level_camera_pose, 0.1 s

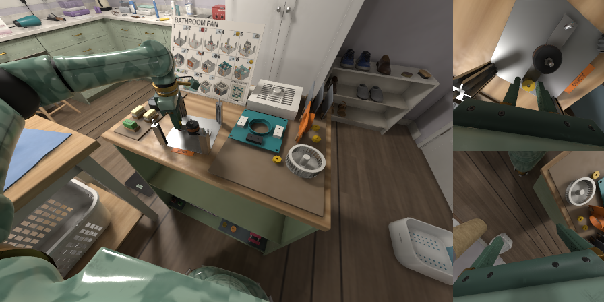R 424 150 133, 0 100 0, -72 0 70, 110. L -179 365 433, 0 100 0, 7 0 -100, 32. Base. Head 14 51. Camera 1264, 0 78 63, 100 0 0
R606538283500600500428500570110 L455591358500600500507500400032 B500500500 E500500

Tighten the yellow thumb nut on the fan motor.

L455591358500600500549500413032
